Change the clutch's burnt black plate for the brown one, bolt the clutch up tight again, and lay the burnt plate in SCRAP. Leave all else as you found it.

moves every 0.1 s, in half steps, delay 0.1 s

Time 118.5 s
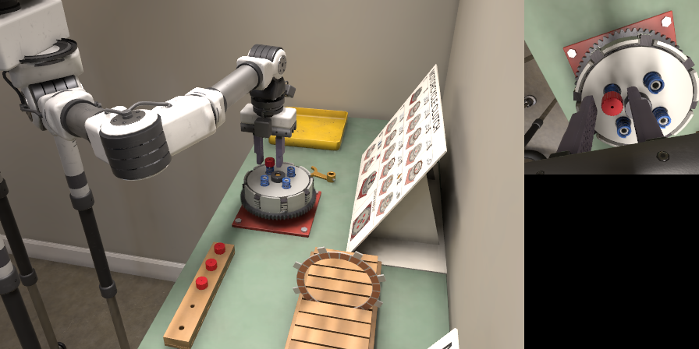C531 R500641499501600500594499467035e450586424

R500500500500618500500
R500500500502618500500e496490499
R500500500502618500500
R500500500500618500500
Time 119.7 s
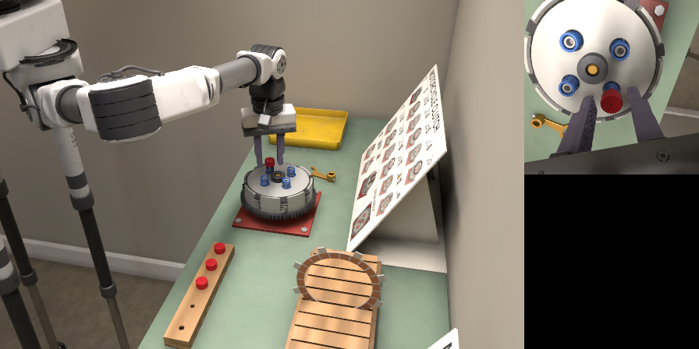C531 R500641499501600500400501493034e448573426

R500500500500522502500
hold
R500500500500500500500
hold
hold
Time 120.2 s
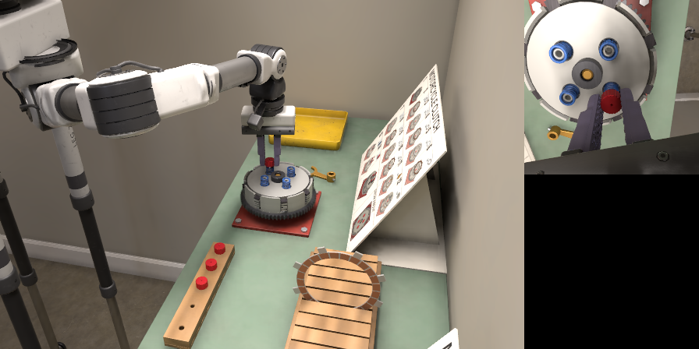C531 R500641499500600500400500508020e448571426

hold
R500500500500450500500
R500500502500400500500
R500500502500384500500
R500500502500382500500
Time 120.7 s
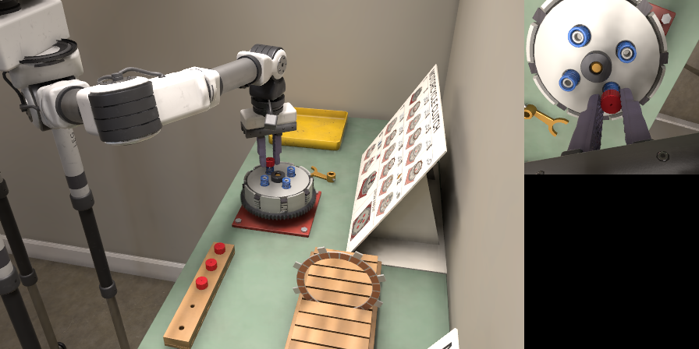C531 R500641499500600500408500461020e448573426

R500500502500382498500e506528497
R500500500500382498500
R500500502500382498500
R500500502500382500500
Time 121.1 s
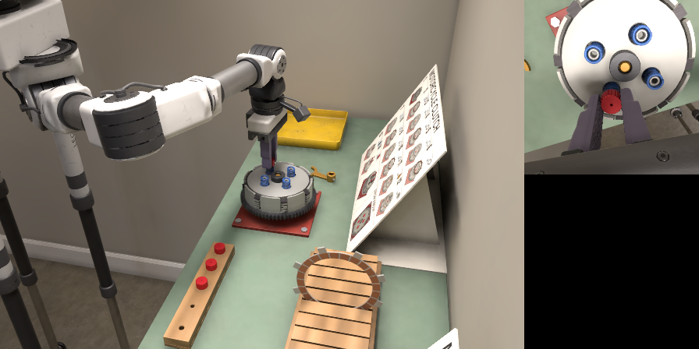C531 R500641499500600500472500404020e449579424

R500500502500382500500
R500500502500382500500e504526497
R500500502500382498500
R500500502500382498500
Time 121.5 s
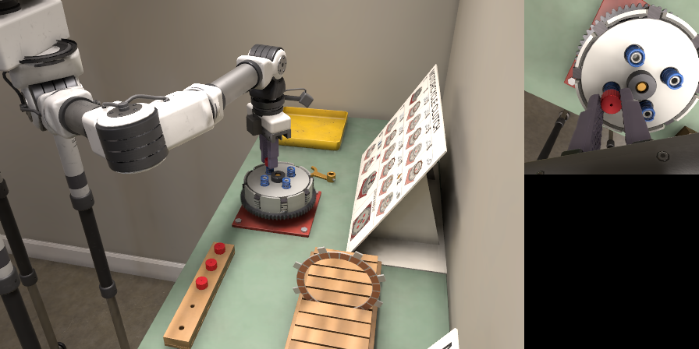C531 R500641499500600500557500418020e449584424

R501500504500382500500
R501500504500382500500
R501500504500382498500
R501500504500382498500
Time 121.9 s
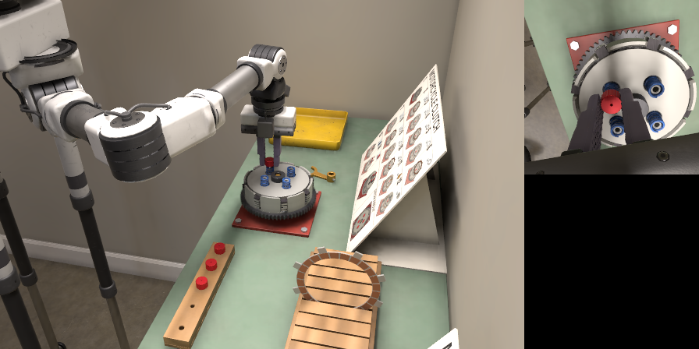C531 R500641499500600500600500493020e450587424

R499500504500380500500
R498500502500380500500e504522501
R498500502500382500500
R499500504500382500500
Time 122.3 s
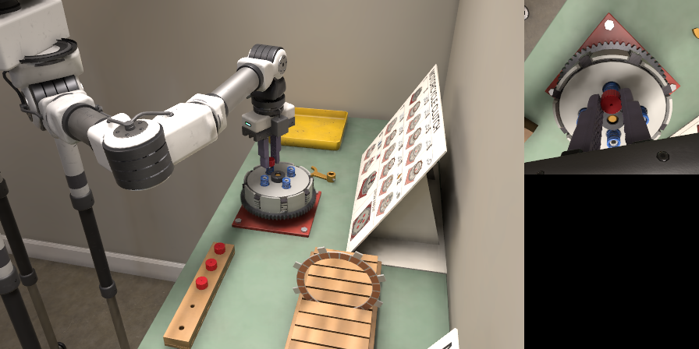C531 R500641499500600500568500574020e450591424

R498500502500382500500
R498500502500382500500
R498500502500382500500
R498500502500388500515
